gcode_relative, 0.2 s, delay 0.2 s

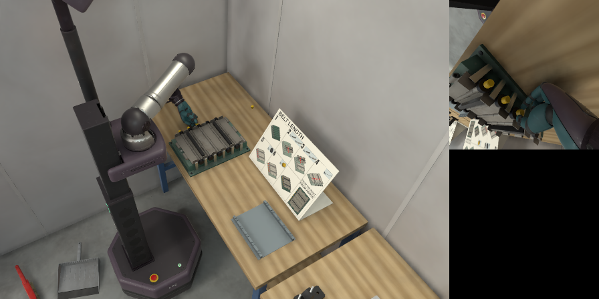R 402 184 55, 32 -95 -1, 0 1 -100, 4, tips 15 33 124, 16 60 125, 7 43 70, -9 41 62, -21 40 57. Base. Camera -173 -1131 1488, 32 57 -75, 87 -49 1

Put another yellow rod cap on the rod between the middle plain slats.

G91 G1 X0.2 Y-1.2 Z0.5 A0.0 B0.0 C0.0 S0.0
